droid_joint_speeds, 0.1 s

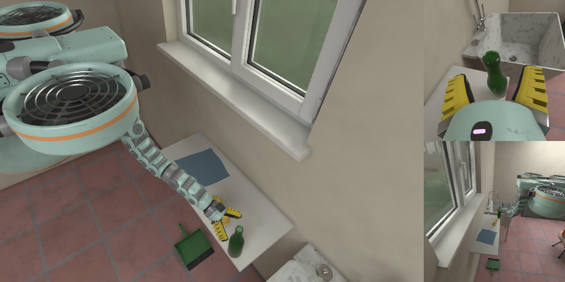R joints 67 7 1 14 0 -5 1, 427 -478 1073, 31 -82 -47, -93 -36 1, 76. Torso joints 911. Camera 113 -753 1961, 42 56 -71, 81 -59 2

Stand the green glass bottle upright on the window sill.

[-0.06, 0.21, 0.02, -0.32, 0.08, 0.21, -0.05, 0.43, 0.000]
